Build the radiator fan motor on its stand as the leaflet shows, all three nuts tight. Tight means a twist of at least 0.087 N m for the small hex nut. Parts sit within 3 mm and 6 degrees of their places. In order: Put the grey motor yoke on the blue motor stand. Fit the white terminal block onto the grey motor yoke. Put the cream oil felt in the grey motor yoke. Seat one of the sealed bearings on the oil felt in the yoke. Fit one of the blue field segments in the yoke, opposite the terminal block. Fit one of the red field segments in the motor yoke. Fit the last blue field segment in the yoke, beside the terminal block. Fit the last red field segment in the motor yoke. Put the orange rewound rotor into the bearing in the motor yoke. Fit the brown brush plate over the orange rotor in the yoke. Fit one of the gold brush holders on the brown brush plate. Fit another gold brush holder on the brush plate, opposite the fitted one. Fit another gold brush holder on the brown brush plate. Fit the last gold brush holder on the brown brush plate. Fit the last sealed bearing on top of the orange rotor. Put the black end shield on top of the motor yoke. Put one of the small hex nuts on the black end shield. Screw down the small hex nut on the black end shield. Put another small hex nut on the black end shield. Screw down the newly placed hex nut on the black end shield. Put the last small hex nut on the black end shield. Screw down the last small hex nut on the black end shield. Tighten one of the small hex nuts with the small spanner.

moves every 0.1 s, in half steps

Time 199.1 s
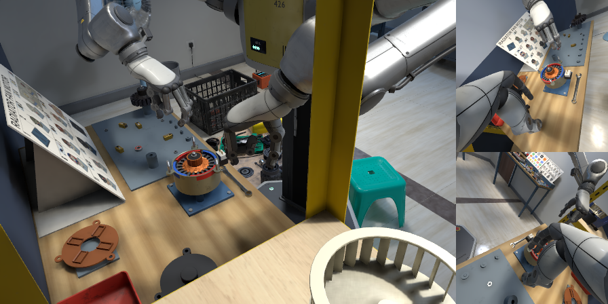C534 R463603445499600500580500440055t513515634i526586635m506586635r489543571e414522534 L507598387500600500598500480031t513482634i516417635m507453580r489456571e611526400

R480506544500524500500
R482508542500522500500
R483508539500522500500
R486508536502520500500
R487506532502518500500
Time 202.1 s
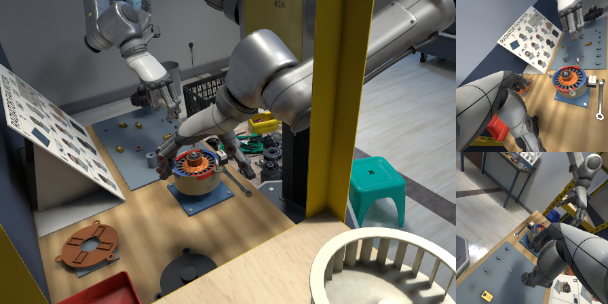C534 R457606458499600500562501421055t513515634i526586635m506586635r489543571e413515548 L486601384501600501598499481104t507525626i524375627m506375628r489374624e591525394

L441508494t500497500
L441508494t500498501i500503501m500501501
L439508497499498502500t499494503i500505502m500502501
L437510497t500499500i501500500m500499500
L438512499
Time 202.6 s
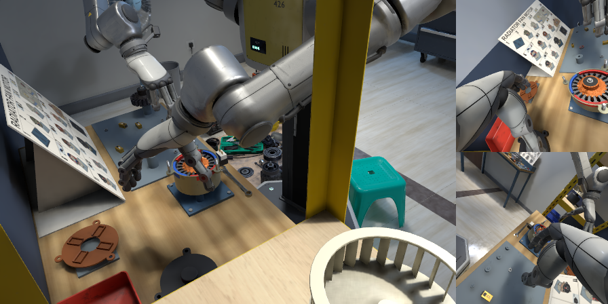C534 R457606458499600500562501421055t513515634i526586635m506586635r489543571e413515548 L469604382501600501598499481104t508520628i525377629m506376628r489375624e574527392

L436514500498498500500m500499499
L436516500i500499499
L436516500
L438514499
L438514499499498502500
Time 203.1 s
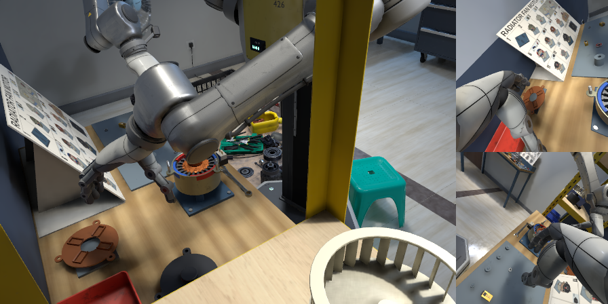C534 R456606458499600500562501421055t513515634i526586635m506586635r489543571e413515548 L451609381501600501598499482104t507522627i525376627m506376628r489375624e556532392

L440516501
L442518500
L448520499498498500500
L452522500
L457522501
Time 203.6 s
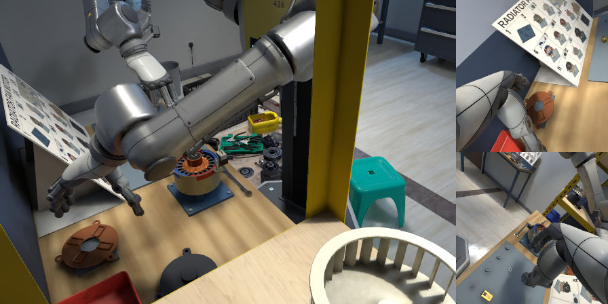C534 R456606458499600500562500421055t513515634i526586635m506586635r489543571e413515548 L436615380501600500599499484104t507522627i525376627m506376628r489375624e541540395

L462526503
L466530504
L470534503
L472534503
L473532500
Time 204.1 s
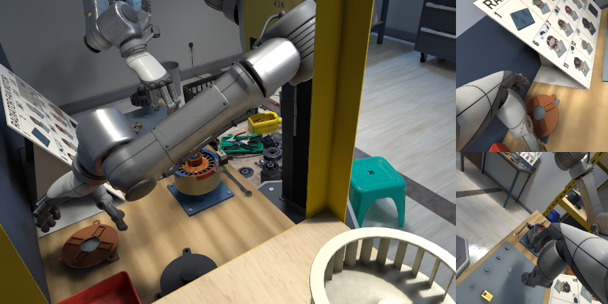C534 R456606458499600500562500421055t513515634i526586635m506586635r489543571e413515548 L426624380501600500599499484104t507522627i525376627m506376628r489375624e530550398

L480526501
L490514500
hold
hold
hold
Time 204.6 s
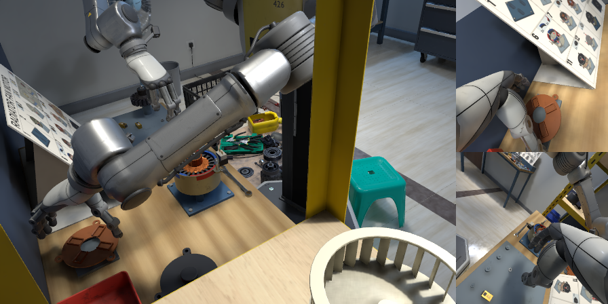C534 R456606458500600500562500421055t513515634i526586635m506586635r489543571e413515548 L424627380501600500599499484104t507522627i525376627m506376628r489375624e527554399

hold
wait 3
L505502503t500498501i500501501m500501501r500503502
L507508502t500499501i500499500m500499500
L507512504t500493502i500503501m500501500
L505512505t500499500i500501501m500501501
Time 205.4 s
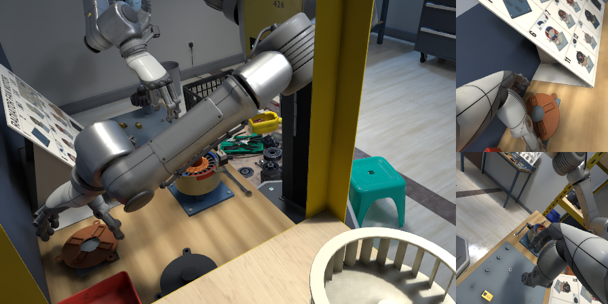C534 R456606458500600500562500421055t513515634i526586635m506586635r489543571e413515548 L424629380501600500599499484104t508520628i525376628m506375628r489377626e527554399

L505514503i500502501m500501500
L505516503t499493502i500506503m500504502
L505516503t500501500i500502501m500502502
L502514501t500496501i500501500m500500501
L500512502t499504498i500498499m500499500
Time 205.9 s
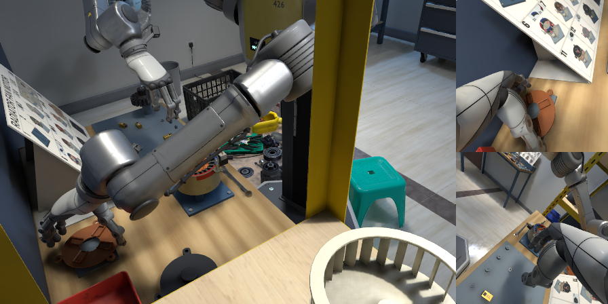C534 R456606458500600500562500421055t513515634i526586635m506586635r489543571e413515548 L425633380501600500599499484104t508517629i525380630m506378630r489378626e528557398

L502510501
L503504503
L503500503t500501500
hold
hold
Lt500497502i500501501m500503502r500504502
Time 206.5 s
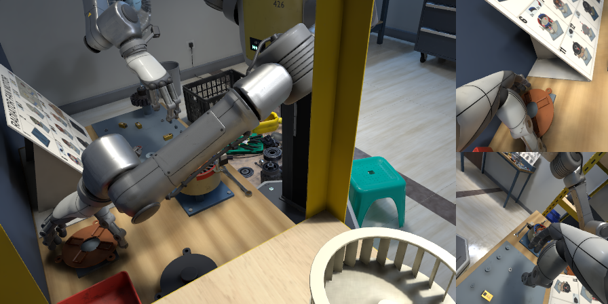C534 R456606458500600500562500421055t513515634i526586635m506586635r489543571e413515548 L425635380501600500599499484104t508519628i525379629m506378630r489378626e527558398

Lt501494504i500505503m500507504r500507504
Lt501491505i500508505m500510505r500510505
Lt501489504i500510505m500511504r500511503
Lt501490503i500510504m500511502r500511502
Lt500499500i500499500m500498500r500502500
